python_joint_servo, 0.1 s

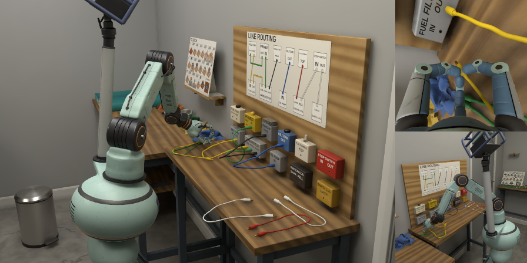R joints -53 42 104 -101 46 -39, 474 391 36, 79 -3 -62, -62 2 -79, 8, tips 0 -9 129, 12 5 132, -12 4 132. Torso joints 280. Base. Camera -288 -1510 714, 33 90 -29, 94 -35 -2
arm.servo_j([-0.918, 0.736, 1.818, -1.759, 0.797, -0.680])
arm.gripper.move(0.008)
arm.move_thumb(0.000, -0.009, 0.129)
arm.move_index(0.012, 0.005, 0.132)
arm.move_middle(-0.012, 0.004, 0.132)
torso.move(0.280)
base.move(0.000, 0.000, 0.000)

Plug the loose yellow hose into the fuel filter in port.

arm.servo_j([-0.917, 0.719, 1.814, -1.723, 0.783, -0.723])
arm.gripper.move(0.000)
arm.move_thumb(0.000, -0.009, 0.130)
arm.move_index(0.000, 0.002, 0.123)
arm.move_middle(0.002, 0.003, 0.123)
